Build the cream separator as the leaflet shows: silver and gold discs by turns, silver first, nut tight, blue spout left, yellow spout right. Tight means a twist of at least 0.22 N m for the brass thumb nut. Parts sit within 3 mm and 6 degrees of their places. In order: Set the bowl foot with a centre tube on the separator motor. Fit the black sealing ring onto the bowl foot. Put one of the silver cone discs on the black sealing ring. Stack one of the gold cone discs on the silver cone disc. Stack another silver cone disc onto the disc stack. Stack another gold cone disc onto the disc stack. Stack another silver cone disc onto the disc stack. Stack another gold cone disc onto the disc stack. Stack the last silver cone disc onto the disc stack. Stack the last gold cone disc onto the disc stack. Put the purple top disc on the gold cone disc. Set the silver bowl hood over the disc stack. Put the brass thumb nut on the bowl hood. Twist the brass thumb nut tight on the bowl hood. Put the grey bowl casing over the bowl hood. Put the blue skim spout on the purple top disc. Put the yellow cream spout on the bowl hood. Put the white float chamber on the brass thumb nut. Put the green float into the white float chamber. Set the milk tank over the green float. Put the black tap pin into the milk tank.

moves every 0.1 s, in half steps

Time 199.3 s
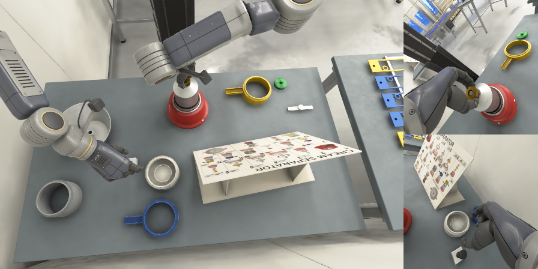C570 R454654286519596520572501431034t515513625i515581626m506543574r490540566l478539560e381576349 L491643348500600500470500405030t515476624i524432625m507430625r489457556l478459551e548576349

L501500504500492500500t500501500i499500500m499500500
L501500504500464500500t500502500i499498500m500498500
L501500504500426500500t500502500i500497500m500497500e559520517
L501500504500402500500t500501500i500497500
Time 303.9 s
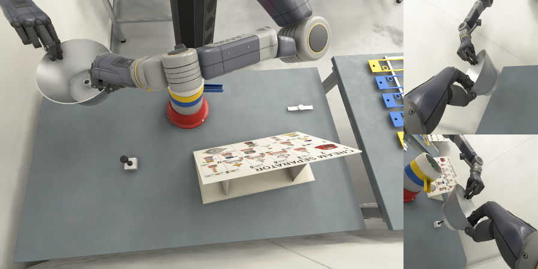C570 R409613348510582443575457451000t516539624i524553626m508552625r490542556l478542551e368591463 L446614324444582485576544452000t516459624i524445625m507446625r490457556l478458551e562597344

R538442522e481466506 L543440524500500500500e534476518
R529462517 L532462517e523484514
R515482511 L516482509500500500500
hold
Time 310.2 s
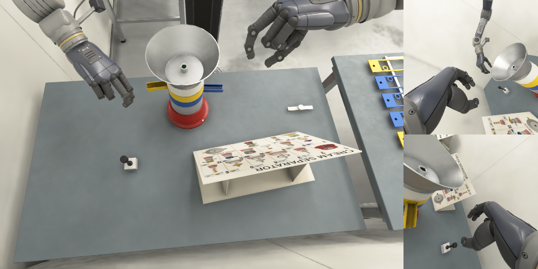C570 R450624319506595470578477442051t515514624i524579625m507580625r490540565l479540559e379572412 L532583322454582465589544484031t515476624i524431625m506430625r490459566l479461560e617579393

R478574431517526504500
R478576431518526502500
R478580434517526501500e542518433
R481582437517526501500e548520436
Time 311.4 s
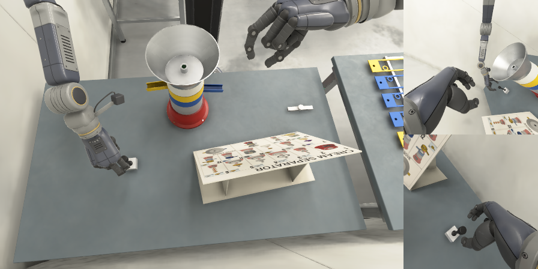C570 R441664290500600501546500411051t515514624i524579625m507580625r490540566l478539560e407585382 L532584322454581465589544484031t515476624i524431625m506430625r490459566l479461560e617579393

hold
R500500503
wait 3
R498498504 L498500504
hold
hold
L500500503
hold
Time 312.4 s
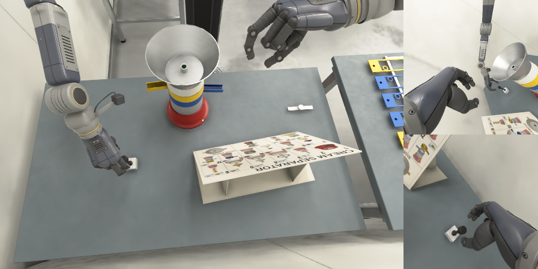C570 R441664290500600500546500411051t515514624i524579625m507580625r490540566l478539560e407585382 L532584322454581465589544484031t515476624i524431625m506430625r490459566l479461560e617580393

hold
R501516504t500505500i500495500m500495500
R501534504
R501536504499500499500t500505500i500495500m500495500
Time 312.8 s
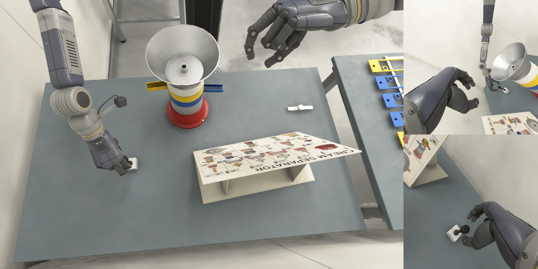C570 R441669290500600500546500411043t515518624i524575626m507576625r490540566l478539560e409587382 L532584322454581465589544484031t515476624i524431625m506430625r490459566l479461560e617580393

R500526503t500504500i500495500m500495500
R500514503t500504500i500494500m500495500
Rt500504500i500495500m500495500
Rt500504500i500494500m500495500
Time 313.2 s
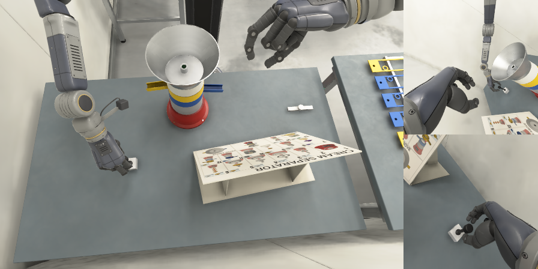C570 R441672290500600500546500411032t515522624i524569626m507570625r490540566l478539560e411590382 L532584322454581465589544484031t515476624i524431625m506430625r490459566l479461560e617580393

Rt500504500i500494500m500495500
Rt500504500i500494500m500495500
Rt500505500i500494500m500495500
Rt500505500i500494500m500495500
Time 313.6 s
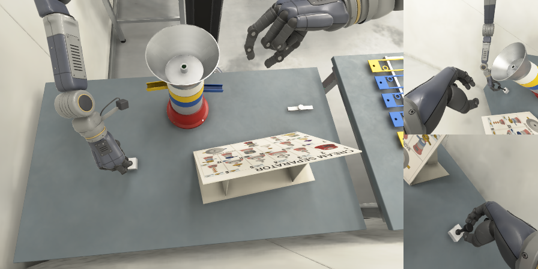C570 R441672290500600500546500411020t515527625i524561626m507563625r490540566l478539560e411590382 L532584322454581465589544484031t515476624i524431625m506430625r490459566l479461560e617580393

Rt500505500i500494500m500495500
Rt500500499i500499500m500495500
Rt500505499i499497499m499498499
Rt501512497i499495498m499497498r500501498l501501498
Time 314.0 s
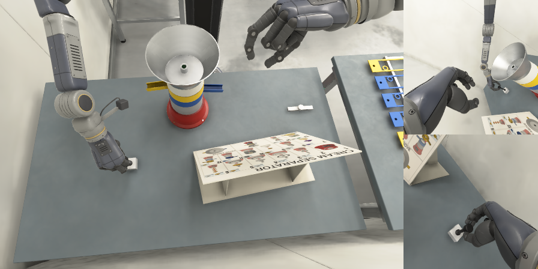C570 R441672290500600500546500411018t515527625i524559626m506561626r490540566l478539560e411590382 L532584322454581465589544484031t515476624i524431625m506430625r490459566l479461560e617580393

Rt501514497i499494498r500500497
Rm500496498r500500497l501501497
Rt501513497i499493498m500494498r500500497
R500496503r500500497l500500498
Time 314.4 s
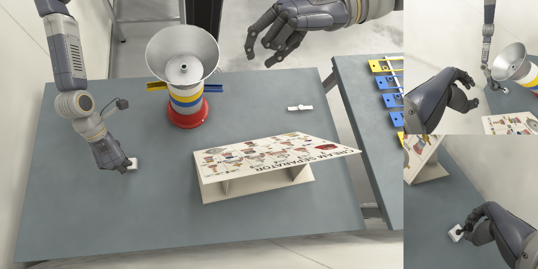C570 R441672290500600500546500411016t515529624i524559626m506561625r490540562l479540556e411590382 L532584322454581465589544484031t515476624i524431625m506430625r490459566l479461560e617580393

R500480503r500500497l500500498
R499462501t501513496i498493497m500493497r500500497l500500498
R498446504l500501498e472466498
R500432506500498500500t501514496i498493497r500501497l500501498e466458498
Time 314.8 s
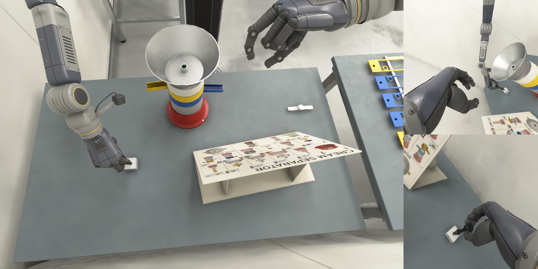C570 R441663290500600500546500411016t515529624i524559625m506561625r490540559l478540554e407585382 L532584322454581465589544484031t515476624i524431625m506430625r490459566l479461560e617580393

R503414506500496500500t502515496i498492498l500501498e465452499
R505400506500494500500t502516496m500493497l500501498e466448501
R507394510500494500500t502517495i498491497m500492497r500501499e467444502
R511392515500494500500e470444505
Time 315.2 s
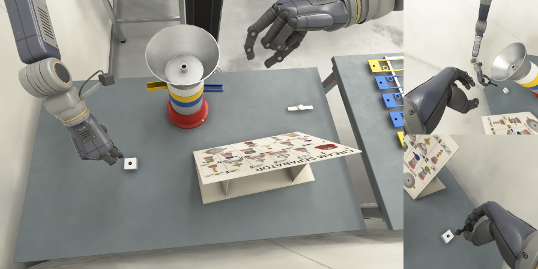C570 R443642292500600499549500413015t515529624i524558626m507561625r490542557l478542551e398574383 L532584322454581465589544484031t515476624i524431625m506430625r490459566l479461560e617580393

R514392519500494500500r500501499e476444503
R518392524501494499500r500501499e478444506
R524394530501494499500e481444506
R529398533500494500500e486442505
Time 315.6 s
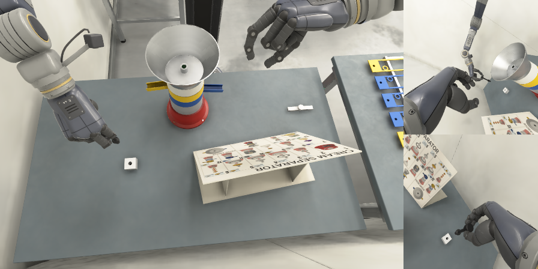C570 R447618297500600499553500415015t515529624i524558626m507561625r490542556l478542551e393561385 L532584322454581465589544484031t515476624i524431625m506430625r490459566l479461560e617580393

R535402539500494500500e487446509
R539406543501494499500e488450508
R542412551501494499500e492452509
R549418555501494499500e495448510
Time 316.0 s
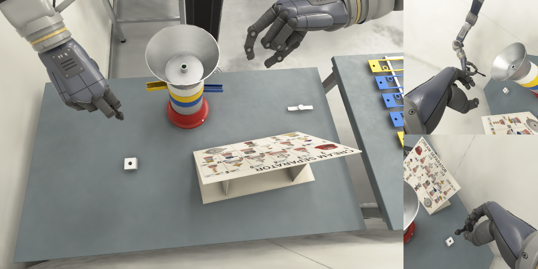C570 R456598307500600499557500418015t515529624i524558626m507561625r490542556l478542551e390549387 L532584322454582465589544484031t515476624i524431625m506430625r490459566l479461560e617580393

R553424560500494500500
R554428564500494500500
R558436568501494499500
R564444572501494499500e508458500
